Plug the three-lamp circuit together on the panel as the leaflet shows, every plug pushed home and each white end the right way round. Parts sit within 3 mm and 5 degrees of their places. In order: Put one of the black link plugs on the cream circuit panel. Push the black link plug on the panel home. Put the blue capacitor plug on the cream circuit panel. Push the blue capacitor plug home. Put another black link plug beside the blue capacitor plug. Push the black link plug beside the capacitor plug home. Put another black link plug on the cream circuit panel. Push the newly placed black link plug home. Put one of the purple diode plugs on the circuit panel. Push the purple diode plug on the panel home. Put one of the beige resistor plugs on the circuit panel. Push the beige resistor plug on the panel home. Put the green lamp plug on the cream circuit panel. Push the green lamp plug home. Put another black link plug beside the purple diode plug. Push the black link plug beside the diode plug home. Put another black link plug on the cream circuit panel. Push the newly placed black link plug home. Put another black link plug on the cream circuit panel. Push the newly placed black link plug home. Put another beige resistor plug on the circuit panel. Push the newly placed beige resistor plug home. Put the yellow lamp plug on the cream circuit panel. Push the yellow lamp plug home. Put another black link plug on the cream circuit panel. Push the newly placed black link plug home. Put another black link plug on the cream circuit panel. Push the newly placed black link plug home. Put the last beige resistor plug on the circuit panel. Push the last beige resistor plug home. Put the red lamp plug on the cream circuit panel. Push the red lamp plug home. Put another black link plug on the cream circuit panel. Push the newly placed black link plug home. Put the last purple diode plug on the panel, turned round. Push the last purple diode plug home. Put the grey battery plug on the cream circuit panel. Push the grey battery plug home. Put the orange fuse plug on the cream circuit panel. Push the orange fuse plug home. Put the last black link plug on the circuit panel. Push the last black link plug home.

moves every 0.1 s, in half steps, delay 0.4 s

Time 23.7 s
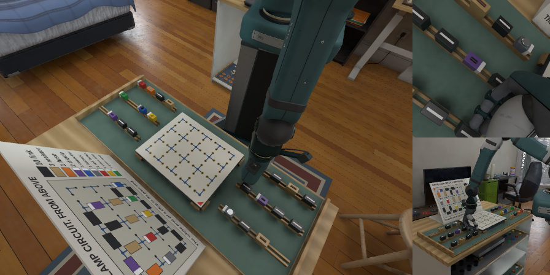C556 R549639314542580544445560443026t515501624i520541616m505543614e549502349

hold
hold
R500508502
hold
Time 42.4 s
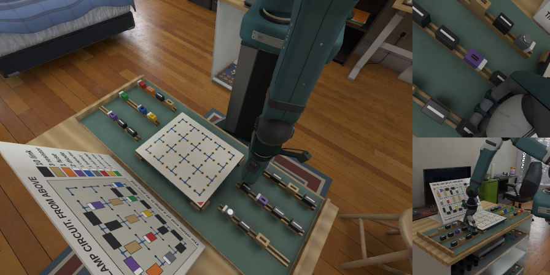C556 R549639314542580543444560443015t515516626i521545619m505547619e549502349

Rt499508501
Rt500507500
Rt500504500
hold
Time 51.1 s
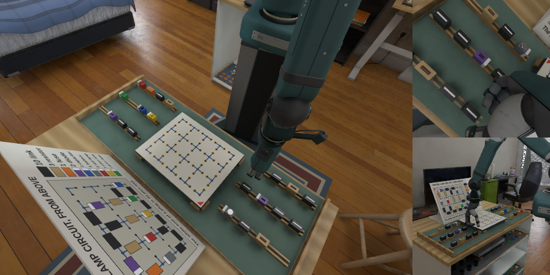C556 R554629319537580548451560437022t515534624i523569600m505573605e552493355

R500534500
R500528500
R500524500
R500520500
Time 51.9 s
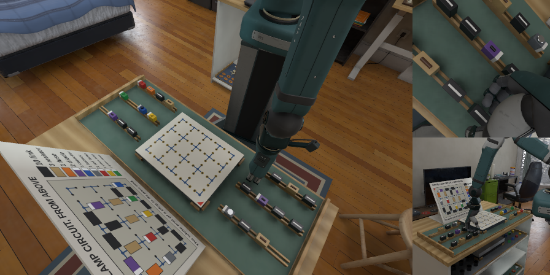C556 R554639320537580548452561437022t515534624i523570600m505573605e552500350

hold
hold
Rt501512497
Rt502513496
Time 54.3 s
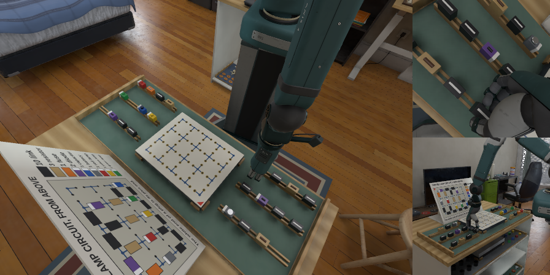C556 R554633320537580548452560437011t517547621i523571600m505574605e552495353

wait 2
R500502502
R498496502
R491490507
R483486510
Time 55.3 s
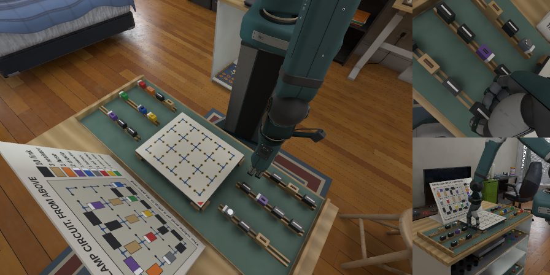C556 R553629322536580548452560437011t517547621i523571600m505574605e552491356

R446508539
R440508540
R439508542
R439508542
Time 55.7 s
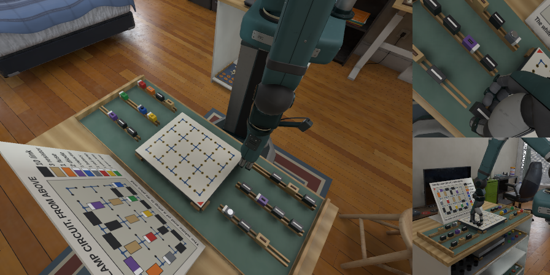C556 R544627328537580548452560437011t517547621i523571600m505574605e546489360

R437508542
R433506543
R433506543
R437508542
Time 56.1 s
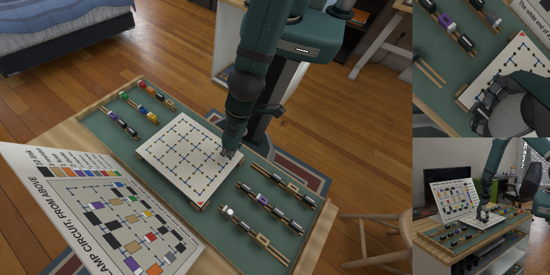C556 R530627337537580548452560437011t517547621i523571600m505574605e537488364

R437508542
R437508542
R438508540
R444508537
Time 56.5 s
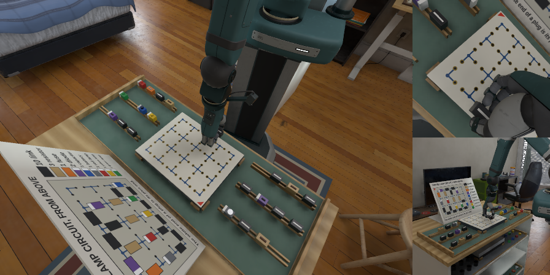C556 R516627347537580548451560437011t517547621i523571600m505574605e528487370

R454508534
R459508529
R469510522
R478514515
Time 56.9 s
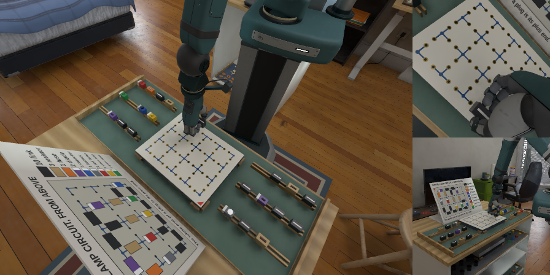C556 R501627356537580548451560437011t517547621i523571600m505574605e520488376

R487524508
R494530503
R498528500
R500520500
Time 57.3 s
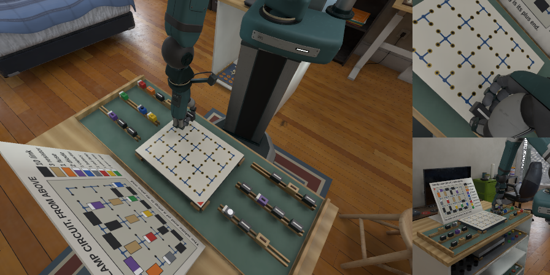C556 R495628361537580548452561437011t517547621i523571600m505574605e515489380

R500514500
hold
hold
hold
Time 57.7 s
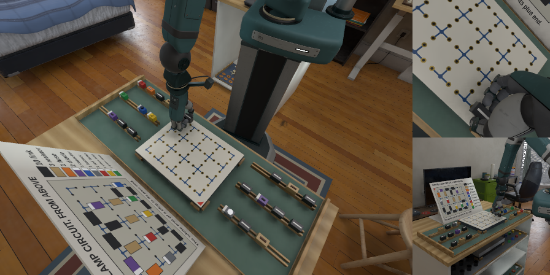C556 R494632361537580548452561437011t517547621i523571600m505574605e513492379

hold
R500508500500502500500
R500510500
R500514502500502500500
R500514502
R500514500
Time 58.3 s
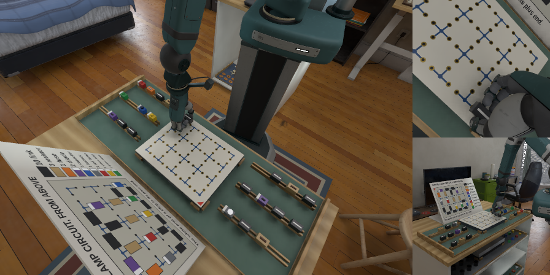C556 R494632361537580548451560437011t517547621i523571600m505574605e513492379

R500514500
R500514500
R502512500
R502512502
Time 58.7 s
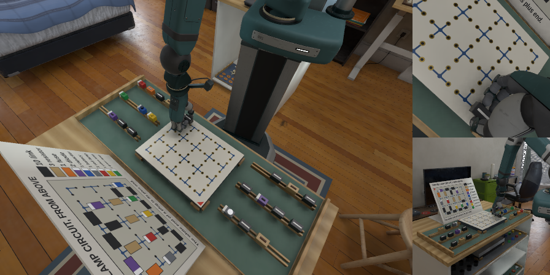C556 R494633361537580548451560437011t517547621i523571600m505574605e512493378

hold
hold
Rt502509496
hold
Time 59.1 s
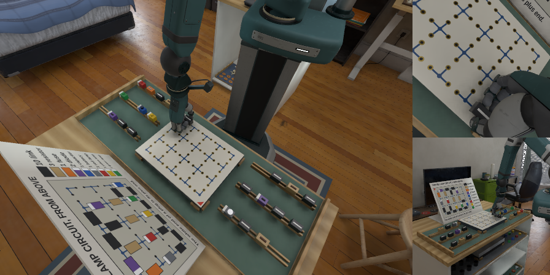C556 R494634361537580548451560437011t517547621i523571600m505574605e512494378

hold
Rt500489503i500499500m500499500
Rt500487504i500499500
Rt501486504i500501500m500501500
Rt499489502i500501500m500501500
Rt498493501
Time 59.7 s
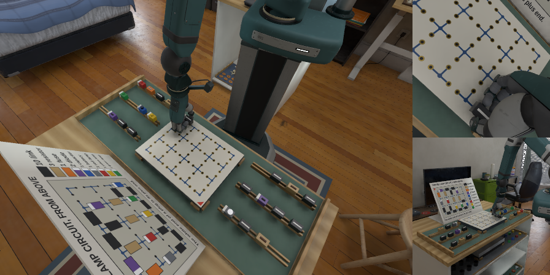C556 R494634361537580548451560437014t517543622i523570600m505573605e512494378

Rt498499500
Rt499503499
hold
hold
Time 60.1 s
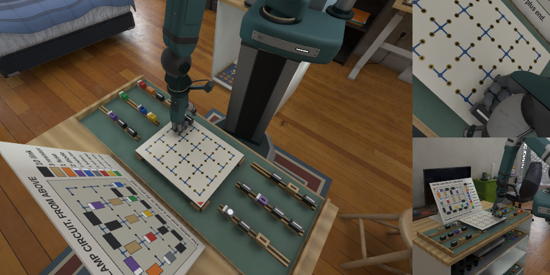C556 R494634361537580548451560437028t516530625i523571600m505574605e512494378

Rt499506500
hold
Rt500506500
hold
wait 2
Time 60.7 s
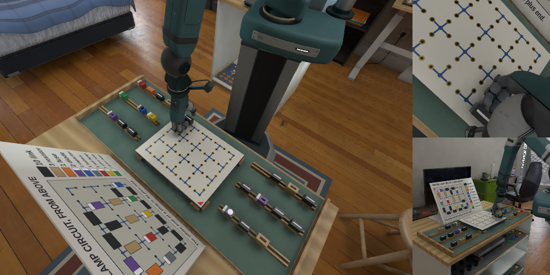C556 R494634361537580548451560437022t515535624i523571600m505574605e512494378

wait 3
R500506500
R500504500
R500498500
R500494500
R498492496
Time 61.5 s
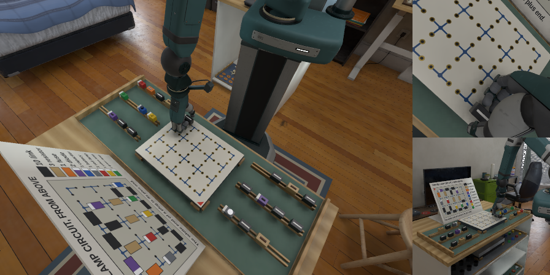C556 R494634361537580548451560437018t515540624i523571600m505574605e512494378

R495494491
R490500485
R488504483
R488506485
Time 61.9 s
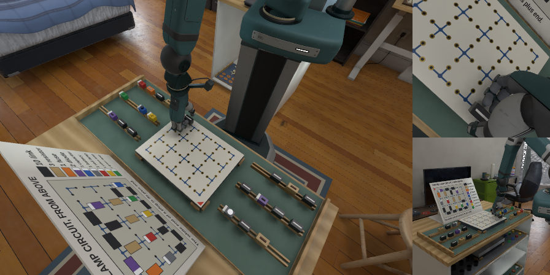C556 R494632361537580548451560437018t515540624i523571600m505574605e513492379

R491508489
R493508493
R496510497
R498512500
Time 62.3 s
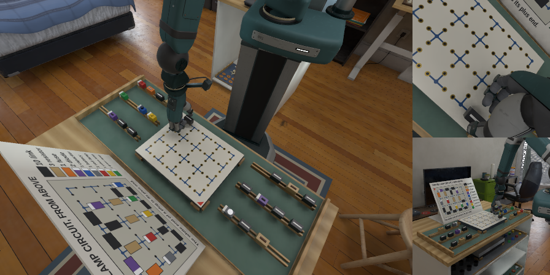C556 R492630358537580548451560437018t515540624i523571600m505574605e513492378

R500514502
R500516500
R500516500
R500516500
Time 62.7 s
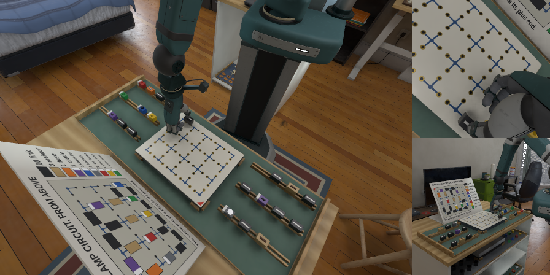C556 R491631357537580548451561437018t515540624i523571600m505574605e513493378

R498518500
R498518500t500500499
R498516500
R500516500t500502499
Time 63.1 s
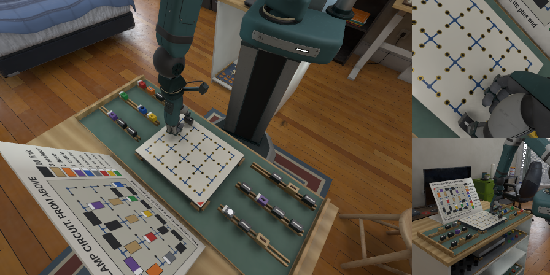C556 R491632357537580548451560437019t515539625i523571600m505574605e512494377

Rt501507498
Rt501511497
hold
Rt501511497
